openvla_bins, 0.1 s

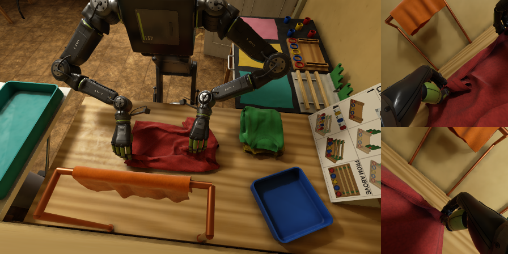R -264 123 832, 3 85 52, 6 52 -85, 0, tips 15 44 122, 19 59 126, 3 56 125, -12 50 122, -28 53 110. L 12 94 840, -11 84 53, 22 -50 84, 0, tips 16 -44 122, 21 -60 126, 3 -57 125, -13 -51 121, -28 -53 109. Base. Camera 812, 0 -52 -86

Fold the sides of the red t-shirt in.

128 128 129 128 128 128 0 128 128 128 128 128 128 128 128 128 128 128 128 128 128 128 128 128 131 128 128 128 0 128 128 128 128 128 128 128 128 128 128 128 128 128 128 128 128 128 128
